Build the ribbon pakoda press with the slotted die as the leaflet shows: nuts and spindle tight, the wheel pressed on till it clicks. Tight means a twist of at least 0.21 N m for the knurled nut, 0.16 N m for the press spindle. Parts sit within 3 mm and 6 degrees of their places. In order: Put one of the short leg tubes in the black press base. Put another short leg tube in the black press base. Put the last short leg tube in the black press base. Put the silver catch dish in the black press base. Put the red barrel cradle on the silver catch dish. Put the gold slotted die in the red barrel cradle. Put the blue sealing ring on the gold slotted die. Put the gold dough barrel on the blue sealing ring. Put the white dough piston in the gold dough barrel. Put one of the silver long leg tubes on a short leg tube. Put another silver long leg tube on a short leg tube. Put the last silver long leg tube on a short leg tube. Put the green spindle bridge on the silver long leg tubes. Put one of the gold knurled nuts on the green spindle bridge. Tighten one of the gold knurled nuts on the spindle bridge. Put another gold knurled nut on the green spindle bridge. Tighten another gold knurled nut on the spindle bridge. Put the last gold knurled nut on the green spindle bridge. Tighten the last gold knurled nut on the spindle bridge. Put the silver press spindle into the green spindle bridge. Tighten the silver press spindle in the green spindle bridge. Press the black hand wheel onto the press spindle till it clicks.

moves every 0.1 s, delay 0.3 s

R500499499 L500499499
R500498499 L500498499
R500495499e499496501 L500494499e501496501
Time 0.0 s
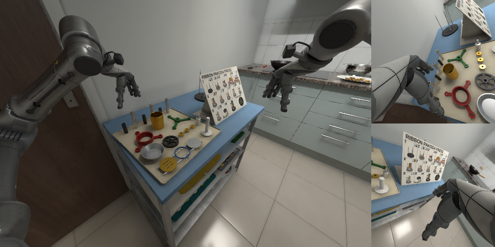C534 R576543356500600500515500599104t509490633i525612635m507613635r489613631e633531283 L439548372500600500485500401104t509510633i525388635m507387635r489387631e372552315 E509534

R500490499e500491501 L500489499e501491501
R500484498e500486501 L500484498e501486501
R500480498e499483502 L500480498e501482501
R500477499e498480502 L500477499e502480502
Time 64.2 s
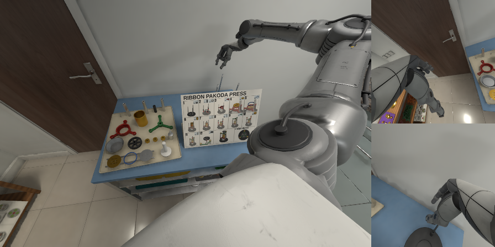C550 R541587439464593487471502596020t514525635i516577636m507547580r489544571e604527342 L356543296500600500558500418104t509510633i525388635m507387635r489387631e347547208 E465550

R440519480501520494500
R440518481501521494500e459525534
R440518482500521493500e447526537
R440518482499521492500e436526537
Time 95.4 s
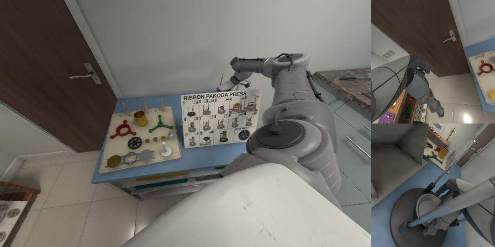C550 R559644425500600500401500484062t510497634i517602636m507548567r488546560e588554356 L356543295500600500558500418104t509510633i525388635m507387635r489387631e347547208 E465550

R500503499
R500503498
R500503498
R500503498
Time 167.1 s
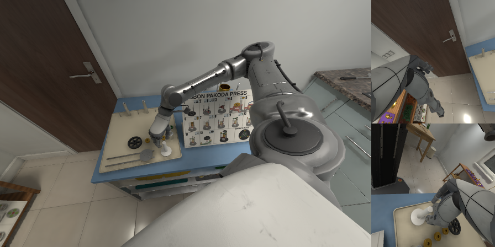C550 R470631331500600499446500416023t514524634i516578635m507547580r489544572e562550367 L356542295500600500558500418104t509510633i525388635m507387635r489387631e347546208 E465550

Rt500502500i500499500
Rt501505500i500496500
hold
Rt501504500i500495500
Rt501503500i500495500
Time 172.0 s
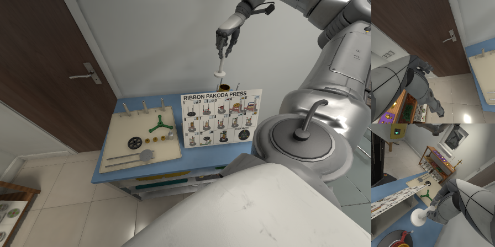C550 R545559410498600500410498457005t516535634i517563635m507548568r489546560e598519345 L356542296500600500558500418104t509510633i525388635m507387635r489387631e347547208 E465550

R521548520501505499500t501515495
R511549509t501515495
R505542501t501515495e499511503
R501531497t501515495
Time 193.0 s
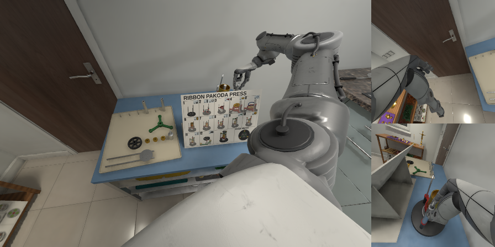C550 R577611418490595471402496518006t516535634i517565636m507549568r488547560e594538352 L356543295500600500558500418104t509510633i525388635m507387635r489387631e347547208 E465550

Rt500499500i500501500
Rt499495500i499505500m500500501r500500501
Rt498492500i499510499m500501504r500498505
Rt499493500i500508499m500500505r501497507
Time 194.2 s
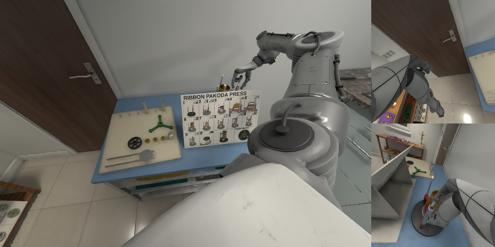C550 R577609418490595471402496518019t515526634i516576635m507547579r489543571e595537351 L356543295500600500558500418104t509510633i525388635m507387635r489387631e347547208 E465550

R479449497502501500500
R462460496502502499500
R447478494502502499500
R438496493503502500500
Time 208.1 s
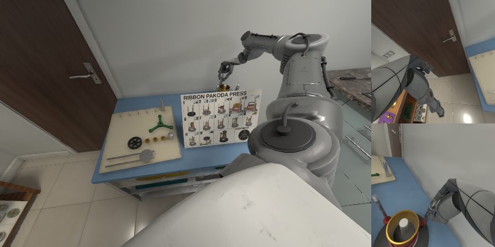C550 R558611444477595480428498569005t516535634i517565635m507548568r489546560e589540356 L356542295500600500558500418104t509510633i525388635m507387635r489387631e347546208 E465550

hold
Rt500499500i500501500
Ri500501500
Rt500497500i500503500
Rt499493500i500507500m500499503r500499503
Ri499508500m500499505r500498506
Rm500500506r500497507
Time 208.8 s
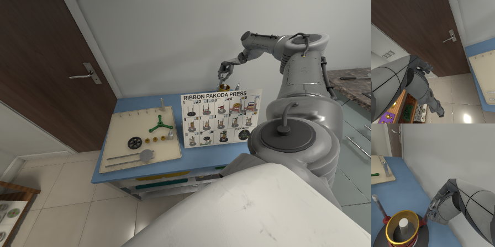C550 R558612444478595480428498569009t516533634i517567636m507548568r489546560e589540356 L356542295500600500558500418104t509510633i525388635m507387635r489387631e347546208 E465550

Rm500500507r500498507
Rm500500503r500499505
R500497498m500500502
R500489498m500500502r500500502
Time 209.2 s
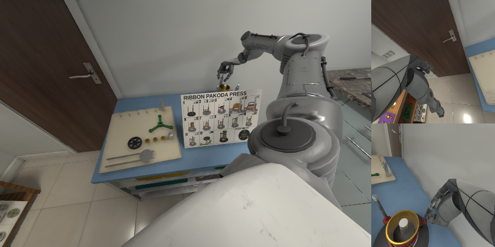C550 R558612444478595480428498569019t515527634i516576636m507548573r489544566e589540356 L356542295500600500558500418104t509510633i525388635m507387635r489387631e347546208 E465550

R499479498t500498501i500501500
R499466498m500500502
R497456498500499500500t500498500i500501500m500500502
R486451494501497499500t500499500m500500502
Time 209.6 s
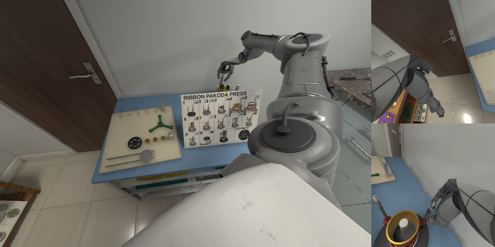C550 R558609444478595480428498569019t515526634i516576636m507547577r489543571e590538355 L356542295500600500558500418104t509510633i525388635m507387635r489387631e347546208 E465550

R472454490501496498500m500500502
R456472485502495498500
R444493482503493497500
R440508480503492497500e494497503
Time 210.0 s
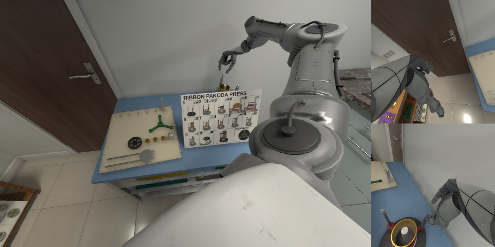C550 R554591443479596480426498567022t514524634i516578636m507547579r489543571e592530352 L356542295500600500558500418104t509510633i525388635m507387635r489387631e347546208 E465550

R440516480504492497500e490499507
R440519480505491497500e486502510
R441519480505491497500e482504512
R440518479505491497500e479507514
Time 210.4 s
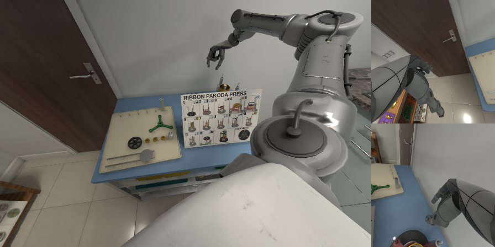C550 R531590436486597482420499560023t514524634i516578636m507547580r489543571e591527352 L356543296500600500558500418104t509510633i525388635m507387635r489387631e347546208 E465550

R441518479505490497500e476508515
R441519480505490498500e472508516
R441519480506491498500e469507516
R441519480505492498500e465507516
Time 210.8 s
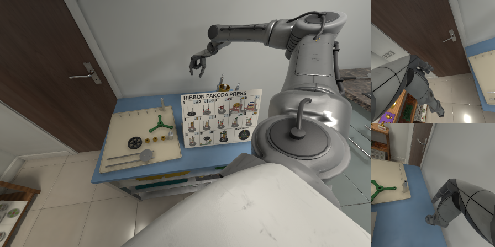C550 R506598428493599488412500548023t514524634i516578636m507547580r489543571e583529357 L356542295500600500558500418104t509510633i525388635m507387635r489387631e347546208 E465550

R442519480505492498500
R444520480505493499500
R448520482504494499500
R457520485503496500500e465512510
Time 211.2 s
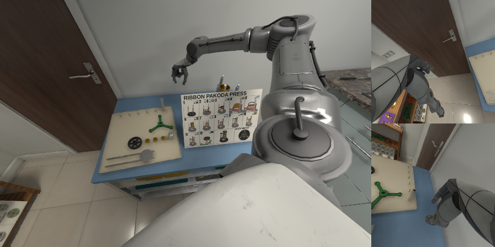C550 R480607420498600494407500536023t514524634i516578636m507547580r489543571e569532364 L356543295500600500558500418104t509510633i525388635m507387635r489387631e347546208 E465550

R469520489502498500500e471510507
R483518493
R495516497
R501510499501500501500
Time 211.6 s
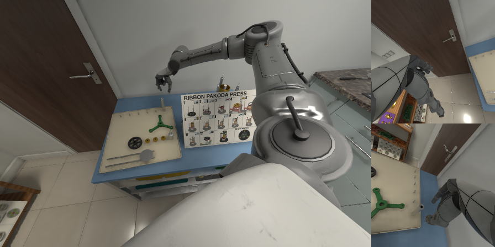C550 R460616414500600499404500528023t514524634i516578636m507547580r489543571e556536368 L357543295500600500558500418104t509510633i525388635m507387635r489387631e348546208 E465550

hold
hold
hold
hold
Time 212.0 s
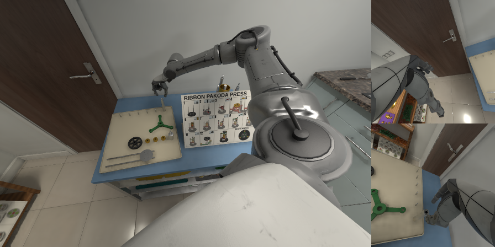C550 R457622413500600500404500528023t514524634i516578636m507547580r489543571e554539368 L357543295500600500558500418104t509510633i525388635m507387635r489387631e347547208 E465550

hold
R502499500
R503499500
hold
hold
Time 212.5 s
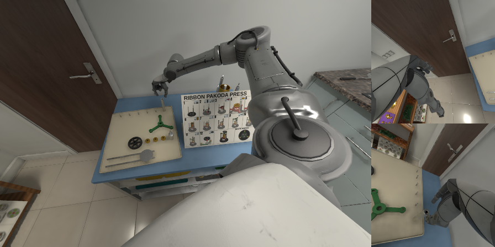C550 R457622413500600500404500528023t514524634i516578636m507547580r489543571e554539368 L356543295500600500558500418104t509510633i525388635m507387635r489387631e347547208 E465550

hold
R501509498
R501518498
R500521498
R500518498
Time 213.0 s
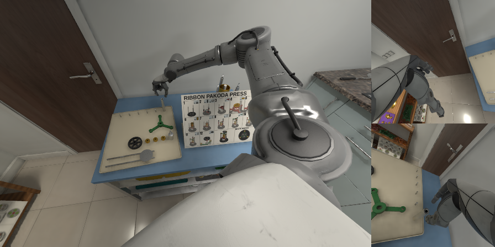C550 R458622413500600500404500528023t514524634i516578636m507547580r489543571e555540368 L356543295500600500558500418104t509510633i525388635m507387635r489387631e347547208 E465550

R501511498
R501503498
hold
Rt501502500i500498500
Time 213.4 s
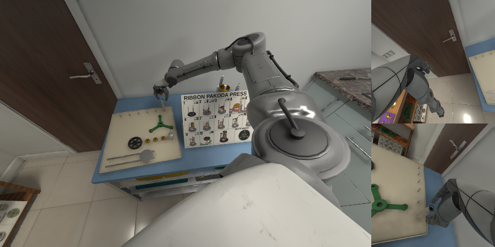C550 R458631413500600499404500528023t514524634i516578636m507547580r489543571e553544369 L356543295500600500558500418104t509510633i525388635m507387635r489387631e348547208 E465550

Rt501505500i500494500
Rt501505500
Rt501505500i500494500
Rt501504500i500494500
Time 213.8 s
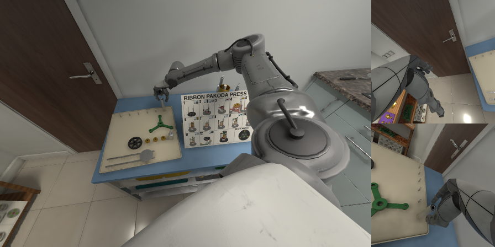C550 R458631413500600500404500528021t514525634i517577636m507547580r489543571e553544369 L357543295500600500558500418104t509510633i525388635m507387635r489387631e347547208 E465550

Rt501504500i500494500
Rt500504500i500494500
Rt501504500i501494500
Rt501504500i501494500
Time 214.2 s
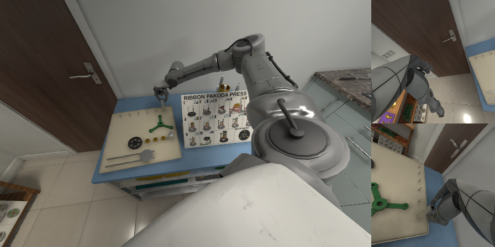C550 R458631413500600500404500528011t515531634i517569636m507547580r489543571e553544369 L357543295500600500558500418104t509510633i525388635m507387635r489387631e347547208 E465550

Rt500504499i501494498
Rt501512496i502487495m500500498r500501498
Rt502520493i503481492m500500496r500500497
Rt502522492i503480492r500500497
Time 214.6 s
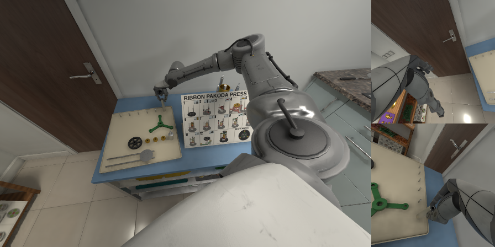C550 R458631413500600500404500528007t516533635i517565637m507547580r489543571e553544369 L356543295500600500558500418104t509510633i525388635m507387635r489387631e347547208 E465550

Rt502522493i503479492m500500497r500500497
Rt502521493m500500497r500500497
Rt502521493m500500497r500500497
Rt502522493m500500497r500500497
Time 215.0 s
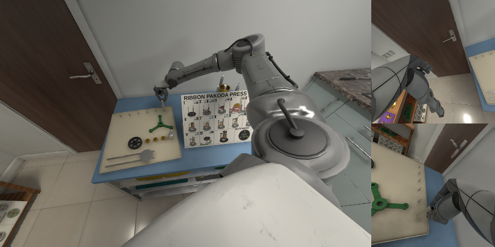C550 R458631413500600500404500528005t516534634i517563635m507547576r489543568e553545369 L357543295500600500558500418104t509510633i525388635m507387635r489387631e347547208 E465550

R501497499t502522493m500500497r500501497
R501489499t502522493m500500497r500501497
R502478499t502521492m500500497r500501497
R511468499t502521492m500500497r500501498e508481498
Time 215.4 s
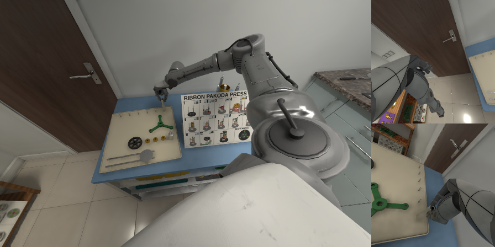C550 R458631413500600500404500528005t516534634i517563636m507548573r489544564e553544369 L357543295500600500558500418104t509510633i525388635m507387635r489387631e347547208 E465550

R523462499t502521492m500501497
R538461499t502521493r500502499
R550461499t502521493i504479491
R557462500500500499500t502521493
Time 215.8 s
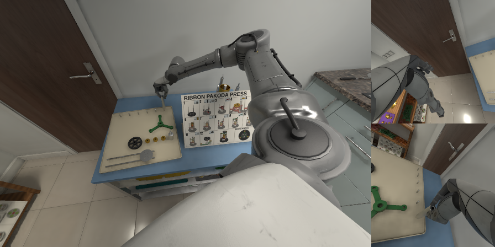C550 R461621413500600500404500528005t516535634i517563636m507548569r489545561e560536367 L357542295500600500558500418104t509510633i525388635m507387635r489387631e348546208 E465550

R558463500t502521493
R558464500t502521493e539481478
R558465499t502521493
R558464499t502521493
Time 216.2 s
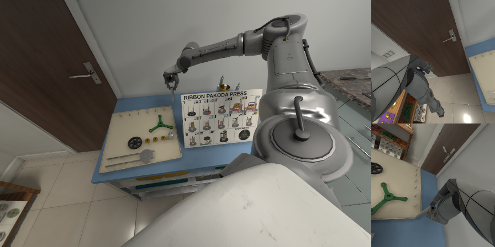C550 R481605413500600501404499528005t516534634i517563636m507549568r489547560e579528359 L356542295500600500558500418104t509510633i525388635m507387635r489387631e347546208 E465550

R558464499t502521493
R558464500t502521493
R558464500t502521493
R557465500t502521493
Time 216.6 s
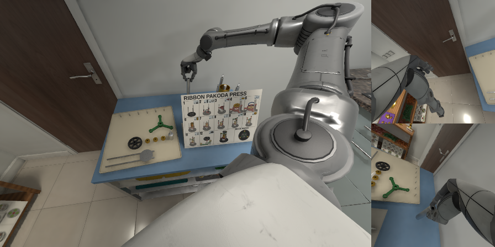C550 R506591413500600501404499528005t516534634i517563635m507549568r489547560e595521348 L356543295500600500558500418104t509510633i525388635m507387635r489387631e347547208 E465550

R555468500499501499500t502521493
R549475500t502521493
R540484499t502521493
R524498499t502521493
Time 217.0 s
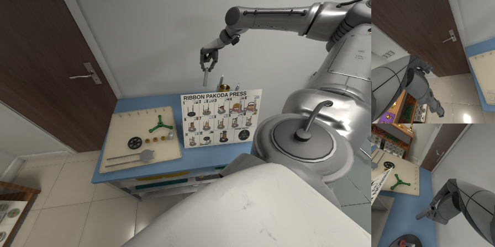C550 R530577414500600501404500528005t516534634i517563635m507549568r489547560e606518336 L356543296500600500558500418104t509510633i525388635m507387635r489387631e347547208 E465550

R510509499t502522493
R502509499t502522493
Rt502522493i503480492
Rt502522493
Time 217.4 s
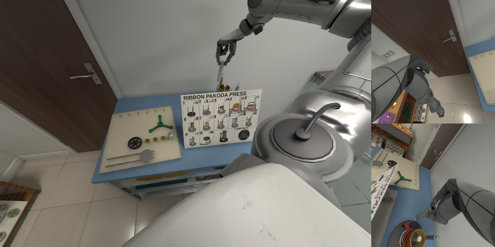C550 R544573414500600501404500529005t516534634i517563635m507549568r489547560e609517333 L356543296500600500558500418104t509510633i525388635m507387635r489387631e347547208 E465550

Rt503522493
Rt503522493
Rt503521493
R499498499t503521493
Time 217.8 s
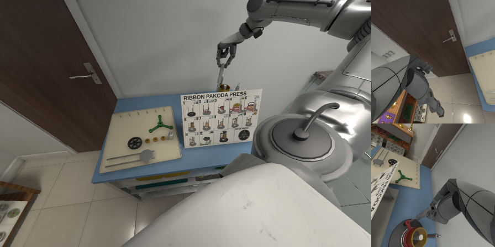C550 R544575414501600500404501529005t516534634i517563636m507549568r489547560e609517332 L356543296500600500558500418104t509510633i525388635m507387635r489387631e347547208 E465550

R498498498t503521493
Rt503521493
Rt503521493
Rt503521493
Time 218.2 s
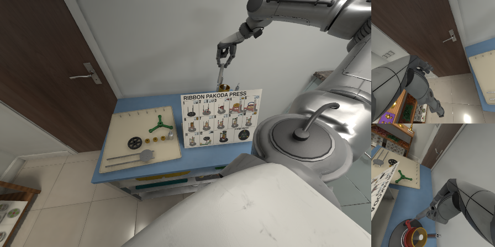C550 R544574414501600500404501529005t516534634i517563636m507549568r489547560e609517332 L356543296500600500558500418104t509510633i525388635m507387635r489387631e347547208 E465550

Rt503521493
R500500499t503521493
R500502499500500501500t503521493
R501504499t503521493
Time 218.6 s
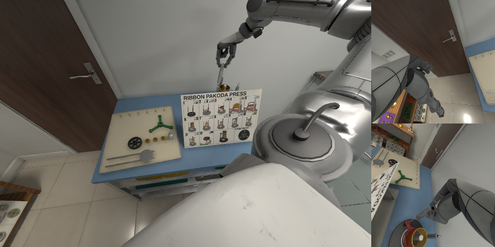C550 R544574414501600500404501529005t516534634i517563636m507549568r489547560e609517332 L356543296500600500558500418104t509510633i525388635m507387635r489387631e347547208 E465550

R501504499t503521493
R500504499t503521493
R500503499t503521493
R500503498t503522493
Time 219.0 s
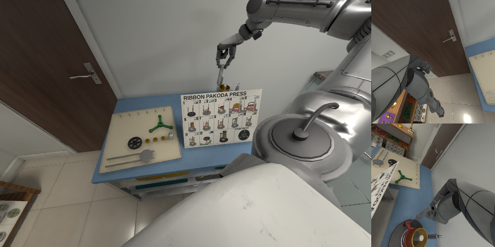C550 R544576414500600500404500529005t516534634i517563636m507549568r489547560e609517333 L356543296500600500558500418104t509510633i525388635m507387635r489387631e347547208 E465550

R500502498t503522493
R500502498t503521493
R500503499t503521492
R500503499t503521492
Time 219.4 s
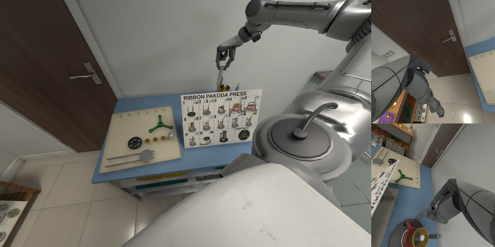C550 R544578414500600500404500529005t516534634i517563636m507549568r489547560e609518333 L356543296500600500558500418104t509510633i525388635m507387635r489387631e347547208 E465550

R500502498t503521492
R499501498t503521493
Rt503521493
Rt503521493
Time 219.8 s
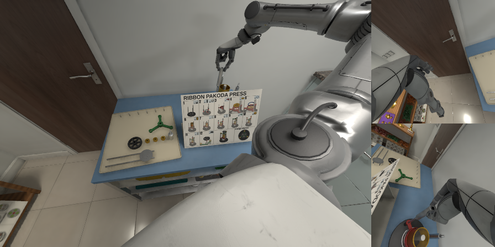C550 R544580414500600500404500529005t516535634i517563636m507549568r489547560e609518333 L356543296500600500558500418104t509510633i525388635m507387635r489387631e347547208 E465550

Rt503521493
R500500498t502520494i503481493
R501509498498500500500t502517495i503483494
R501518499496500501500t502516495i503485494
R500523500494500502500t502514496i503485495
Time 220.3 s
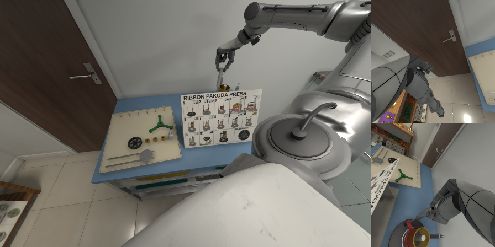C550 R544581414500600500404500529005t516534634i517563636m507549568r489547560e609518333 L356543296500600500558500418104t509510633i525388635m507387635r489387631e347547208 E465550

R500524501492500503500t502513496i502486495
R501523501490500503500t502513496i502487495
R501521500489500503500t501512496e483508520
R500521500490500503500t502512497i502488496
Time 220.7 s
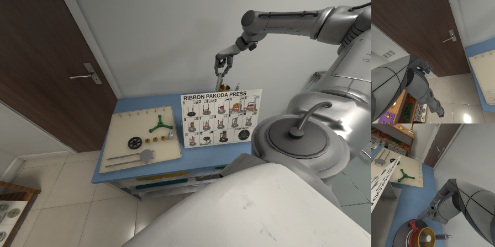C550 R544590414497600491404500529006t516534634i518564636m507549568r489547560e606520337 L356543296500600500558500418104t509510633i525388635m507387635r489387631e347547208 E465550

R500522501491500503500t502512497
R501527500491500502500
R500529499493500502500
R500526499
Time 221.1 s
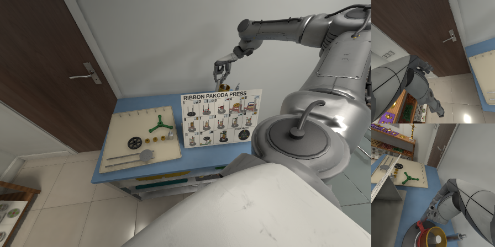C550 R544600415493597476404500529006t516534634i518564636m507549568r489547560e600524345 L356543296500600500558500418104t509510633i525388635m507387635r489387631e347547208 E465550

R500517498
R500507498
hold
R500499498
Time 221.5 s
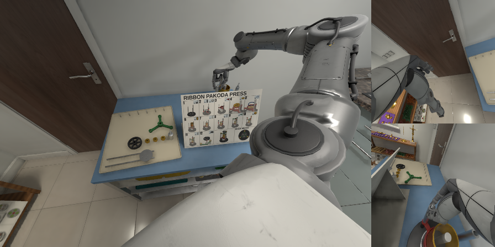C550 R544611414491595470404500529006t516534634i517564636m507549568r489547560e597530349 L356543295500600500558500418104t509510633i525388635m507387635r489387631e347546208 E465550

hold
hold
hold
hold
Re494497504
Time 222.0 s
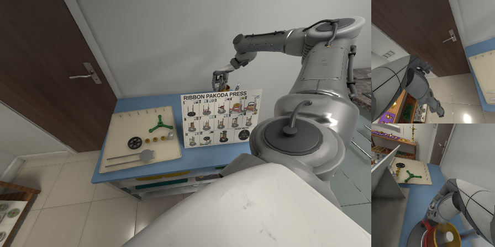C550 R545611415491595470404500529006t516534634i517564636m507549568r489547560e597530349 L356543295500600500558500418104t509510633i525388635m507387635r489387631e347546208 E465550

Re492493504
Re490492506
Re489491506
Re488491506
Re487491507
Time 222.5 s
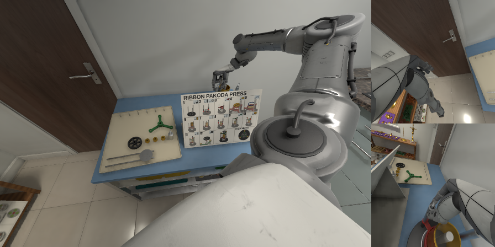C550 R545612414491595470404500529006t516535634i517564636m507549568r489547560e595527350 L356543295500600500558500418104t509510633i525388635m507387635r489387631e347546208 E465550

Re487491506
hold
hold
hold
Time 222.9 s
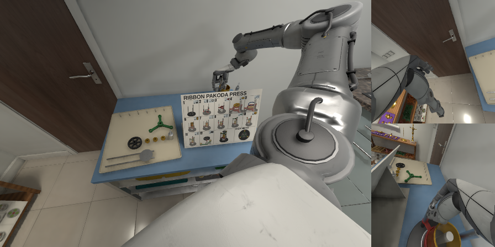C550 R545611414491595470404500529006t516535634i517564636m507549568r489547560e590523351 L356542295500600500558500418104t509510633i525388635m507387635r489387631e347546208 E465550

Rt502508498i501492498
Rt500502499i500498499
Rt500499500i500501500
hold
Rt500499500
Rt500499500i500501500
Rt500497500i500503500
Rt499494500i499509499m500500502r500498504
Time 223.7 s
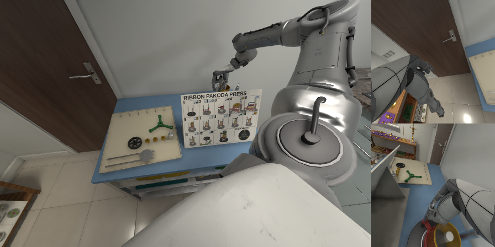C550 R545611414491595470404500529009t516532634i517566636m507549568r489547560e590522352 L356542295500600500558500418104t509510633i525388635m507387635r489387631e347546208 E465550

Rt499493500i499509499m500500505r500497507
Rt499495500m500499505r500497507
Rt500498500m499500506r500499506
Rm499500506r500500504
R499496499m500500506r500500503
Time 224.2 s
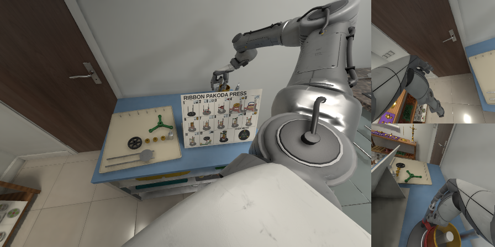C550 R545611414491595470404500529020t514526634i516575635m507548572r489544566e590522352 L356542295500600500558500418104t509510633i525388635m507387635r489387631e347546208 E465550

R499488499m500499504
R500478498t500497500i500502500m500499503r500500501e508498494
R500465498t499494500i500506500e513497490
R498455497500502500500t499491500i500509500
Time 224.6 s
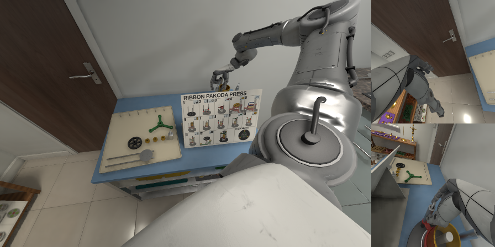C550 R544610415491595470404500529020t514525634i516576635m507548579r489543571e590522351 L356542295500600500558500418104t509510633i525388635m507387635r489387631e347546208 E465550

R487449493501508499500
R474451488503515499500
R459465482504521498500
R449481477504524497500
